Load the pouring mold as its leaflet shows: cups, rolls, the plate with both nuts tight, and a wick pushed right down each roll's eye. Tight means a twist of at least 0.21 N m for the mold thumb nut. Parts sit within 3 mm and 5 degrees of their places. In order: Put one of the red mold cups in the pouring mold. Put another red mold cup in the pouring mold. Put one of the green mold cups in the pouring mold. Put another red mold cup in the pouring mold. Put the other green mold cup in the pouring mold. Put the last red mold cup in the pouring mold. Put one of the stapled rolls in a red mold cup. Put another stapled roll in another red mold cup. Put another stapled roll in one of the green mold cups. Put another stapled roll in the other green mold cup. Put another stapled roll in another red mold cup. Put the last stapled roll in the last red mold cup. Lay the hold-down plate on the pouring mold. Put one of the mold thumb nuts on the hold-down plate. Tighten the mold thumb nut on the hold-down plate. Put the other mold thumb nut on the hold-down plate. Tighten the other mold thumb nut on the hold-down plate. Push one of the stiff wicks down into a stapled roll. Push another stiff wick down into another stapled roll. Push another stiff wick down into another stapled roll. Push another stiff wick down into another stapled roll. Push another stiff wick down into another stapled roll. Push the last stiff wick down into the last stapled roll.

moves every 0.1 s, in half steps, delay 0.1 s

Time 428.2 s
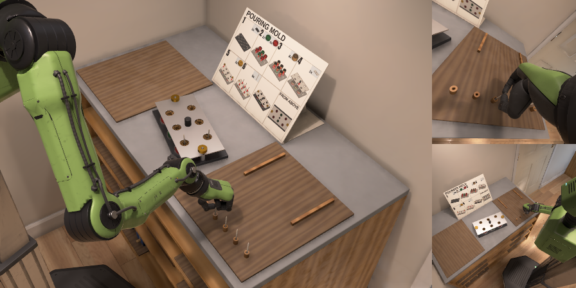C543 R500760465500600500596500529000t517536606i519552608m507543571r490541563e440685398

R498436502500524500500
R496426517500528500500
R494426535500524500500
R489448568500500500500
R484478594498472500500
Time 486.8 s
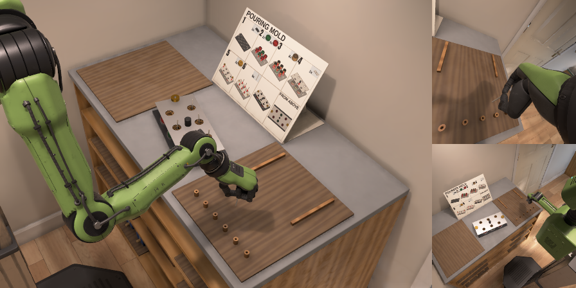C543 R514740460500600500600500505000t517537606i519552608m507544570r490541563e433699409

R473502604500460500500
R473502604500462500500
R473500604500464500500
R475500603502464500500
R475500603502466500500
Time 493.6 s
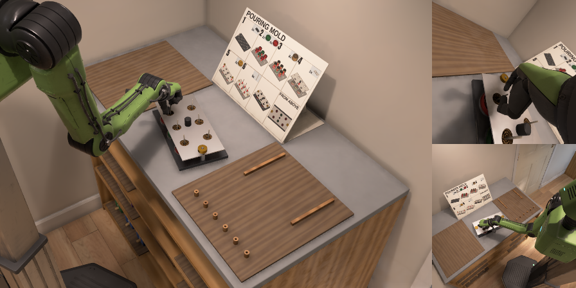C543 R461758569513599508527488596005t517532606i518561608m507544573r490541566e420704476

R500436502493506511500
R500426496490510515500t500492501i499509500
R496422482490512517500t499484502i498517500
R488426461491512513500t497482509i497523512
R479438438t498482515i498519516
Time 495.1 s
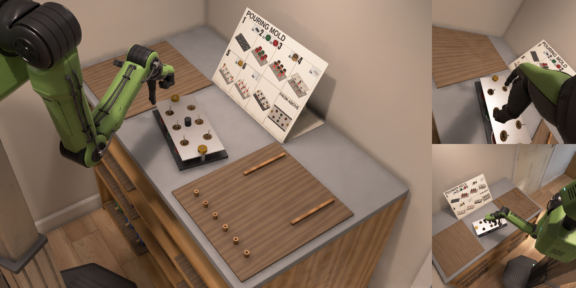C543 R455732554500600500537500593041t515507621i515582618m507544574r490541566e417705468

R526562537500504500500t501511488i502491493
R526564539500504500500t501510494i501491499
R526560535t501510498i501489500
R521552528t501510499i500495500
R512542517502502500500t500503500i500499499
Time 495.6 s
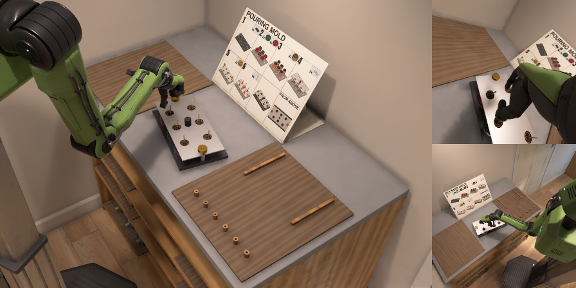C543 R462748563500600499540501592016t517524606i517567608m507544574r490541566e422704474

R505534510t499496500i500499499m500500499r500500499
R502532502t500497500i500498500m500500501r500499500
R502532500t500502500
R500532500500500500500t501504500r500500501
R500524500t501504500
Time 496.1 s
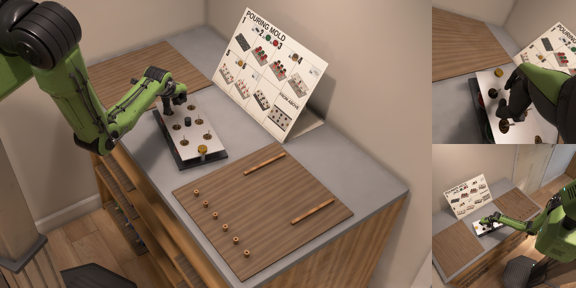C543 R463757565500600500541500591013t517526607i517565608m507543574r490540566e424703476

R500512500t500500499i500498499m500500499r500500499
Rt500502500i500499500m499500500r500500499
R498500500t500500499i500499500m500500499
Rt500501500i500499500m500500498r500500498
R500500500t500501500i500501500m500500501r500500501
Rm500500501r500500501
hold
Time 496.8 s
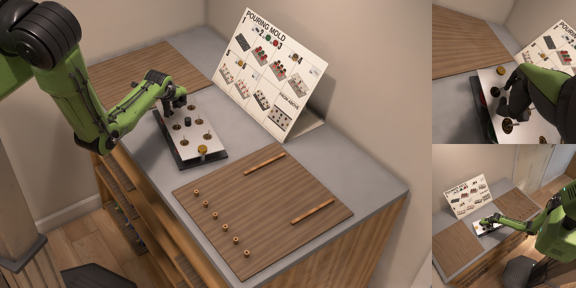C543 R463760565500600500541500591009t517529606i518564607m506543574r490540565e424703477

hold
R496500498
R492500497500498500500
R490500497
R492498499500498500500
R492498499
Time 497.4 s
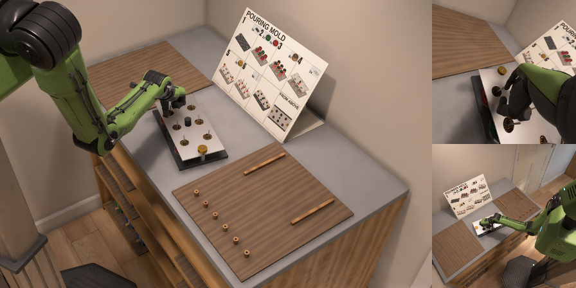C543 R462760565500600500540500592009t517530606i518565608m506543574r490540566e423703476

R494500499500498500500
hold
hold
hold
hold
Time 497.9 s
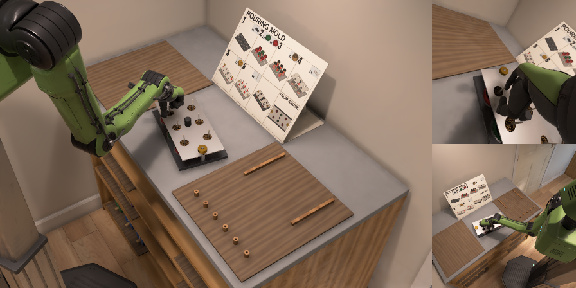C543 R460760565500600500539500592009t517530606i518565608m506543574r490540566e422704476

hold
R504492502
R506484501500502500500
R506468501
R506458501
R523462512500504500500
R545478523500510500500
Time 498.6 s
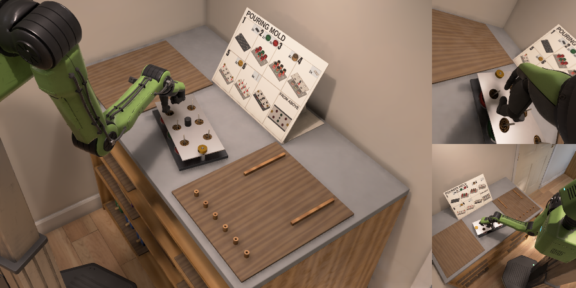C543 R462753565500600500540500592009t517530606i518565608m506543574r490540566e423703476

R564490535500514500500
R573498538500514500500
R562506531500512500500
R543512521500508500500
R521522510
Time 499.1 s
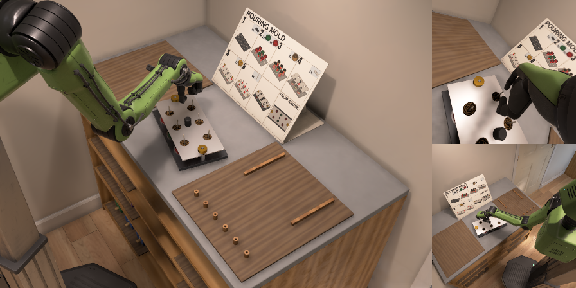C543 R477751573500600500549500587009t517530606i518565608m506543574r490540566e434699485

R508528503
R502534500
R502532500
R500520500
R500506500
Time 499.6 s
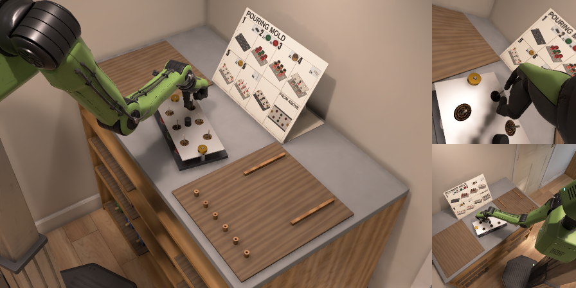C543 R480759574500600500551500586009t517530606i518565608m506543574r490540566e437697488

hold
hold
hold
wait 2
R496500496
R491500493
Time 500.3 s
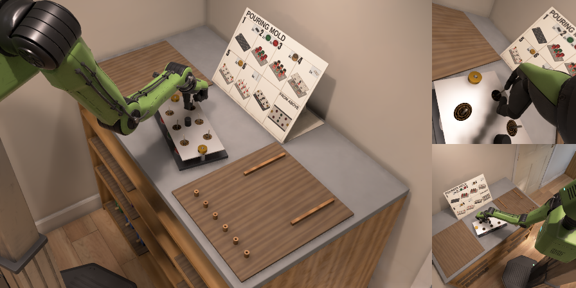C543 R480759574500600500551500586009t517530606i518565608m506543574r490540566e437697488

R491500493500498500500
R493500495
R494500497
R494500497
hold
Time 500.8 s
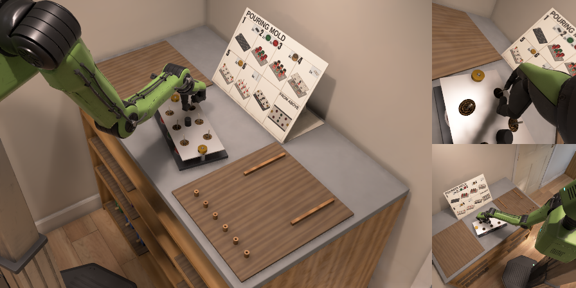C543 R478759573500600500550500587009t517530606i518565608m506543574r490540566e435698486

hold
R500500500
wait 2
R502492504
R507484505
R506466503
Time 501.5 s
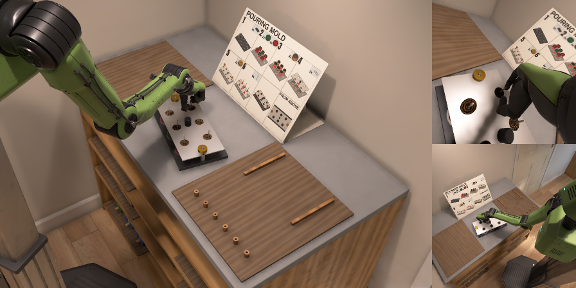C543 R478759573500600500550500587009t517530606i518565608m506543574r490540566e435698486

R504458496500502500500
R509464475500508500500
R519478452500512500500
R529492430500518500500
R533498420500522500500
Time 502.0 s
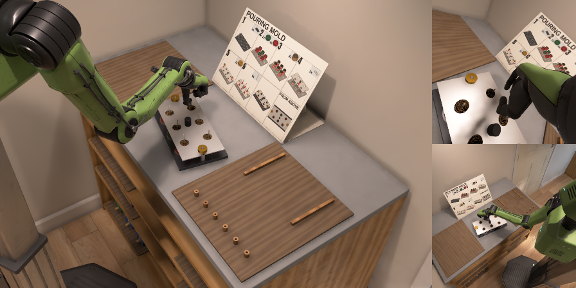C543 R481751568500600500554500584009t517530606i518565608m506543574r490540566e436700481

R535500416500522500500
R533500416500522500500
R533502418500524500500
R531502420498524500500
R525506437498518500500
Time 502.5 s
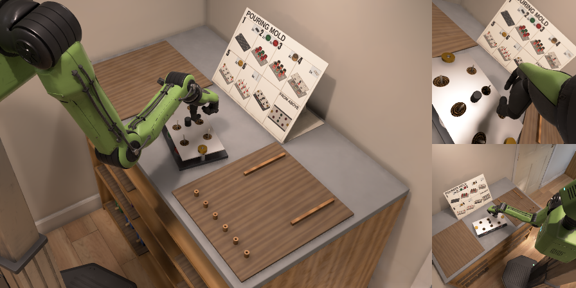C543 R489750546500600501571499571009t517530606i518565608m506543574r490540566e440703462

R519512456500512500500
R512522477
R505532489
R502536498500496500500
R500532500
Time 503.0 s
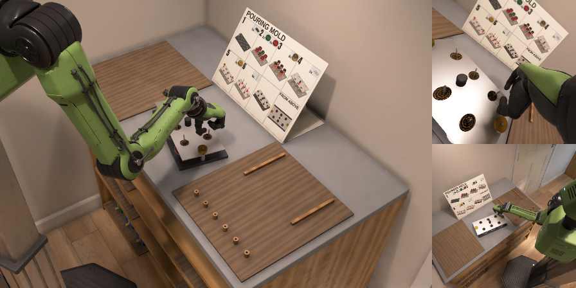C543 R493755536500600501577500564009t517530606i518565608m506543574r490540566e442702454

R500518500
R500506500
hold
hold
hold
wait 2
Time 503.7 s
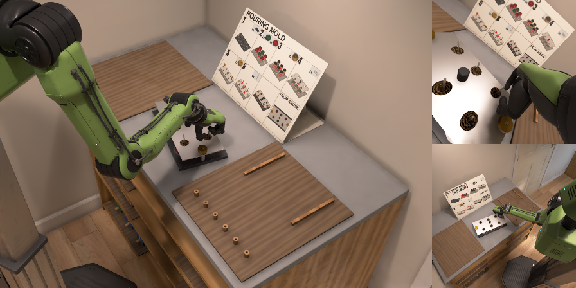C543 R494760536500600501576500565009t517530606i518565608m506543574r490540566e442702454

R498500500498498500500
R494500501
R492500501500498500500
R492500501500498500500
R494500501500498500500
R494500501500498500500
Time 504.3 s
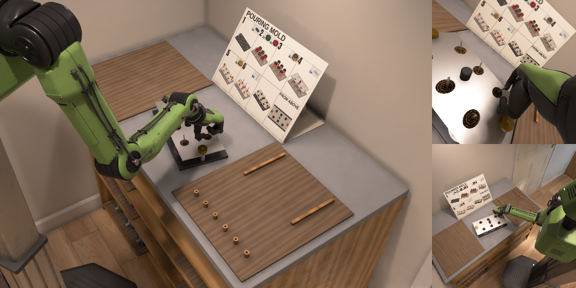C543 R492760536500600500575500566009t517530606i518565608m506543574r490540566e441702454

R496500498
hold
hold
hold
hold
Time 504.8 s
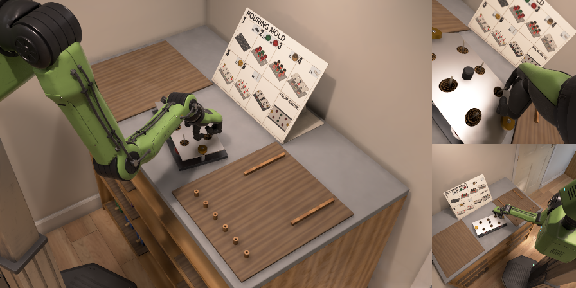C543 R491760536500600500574500567009t517530606i518565608m506543574r490540566e440703454

R504494500500502500500
R508484499
R506466501500504500500
R502448502500506500500
R500438500500506500500
R494438501500506500500t500495500i500504500
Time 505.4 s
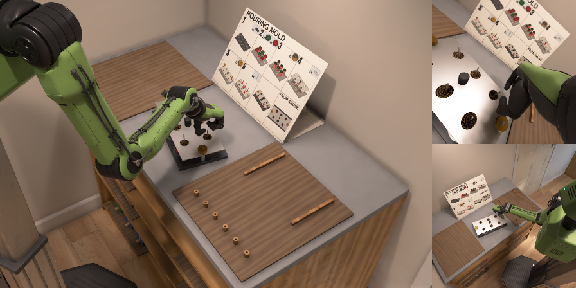C543 R493753536500600500576500565009t517530606i518565608m506543574r490540566e442702453

R479444508500498500500t499488502i498512500
R462452518500488500500t497485508i497520511
R439462529500478500500t498483514i498520516
R420470537500472500500t499486514
R412474540500468500500
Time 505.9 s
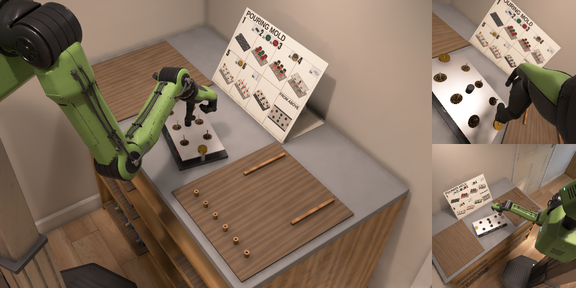C543 R485739539501600500572499569035t515514614i515585618m506543574r490540566e439703455

R412476540500466500500
R412476540498464500500
R416476539498466500500t500499500
R425478534500470502500
R441484527500476502500
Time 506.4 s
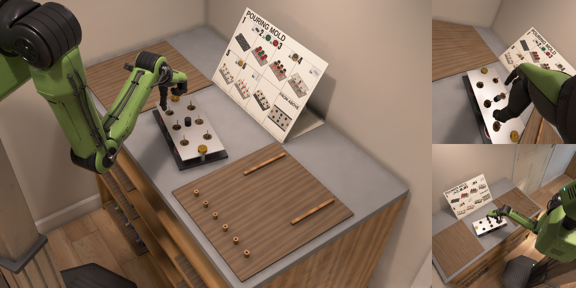C543 R463732549501600500547500588046t515505623i515589624m506543574r490540566e423705464

R466492516500486500500
hold
hold
R498500500
hold
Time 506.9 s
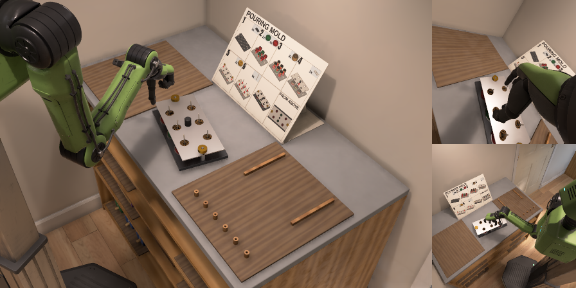C543 R455730553501600500537500593047t515505623i515589624m506543574r490540566e417705468

hold
R498500500500500500500
hold
hold
hold
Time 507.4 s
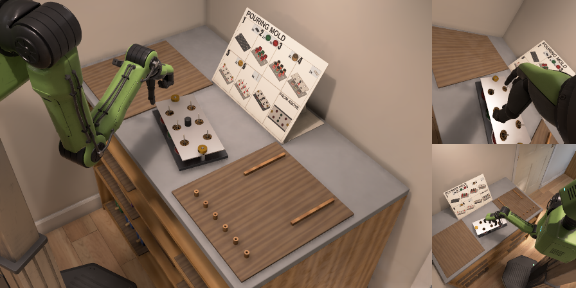C543 R454730553500600500537500593047t515505623i515589624m506543574r490540566e417705468

hold
hold
hold
hold
hold
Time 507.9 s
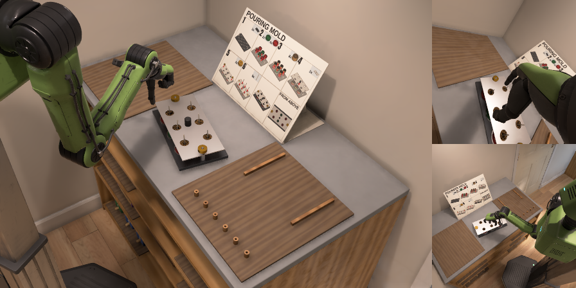C543 R454730553500600500537500593047t515505623i515589624m506543574r490540566e417705468

done
